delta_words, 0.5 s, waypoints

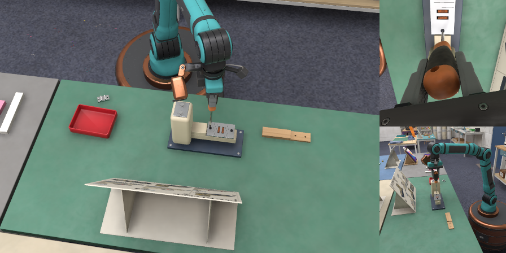R 49 1045 796, 0 100 0, 8 0 -100, 33. Camera 1295, -2 83 55, 100 2 0

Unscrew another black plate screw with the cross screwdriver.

R right 1 down 10 away 1 ccw 18 close 9
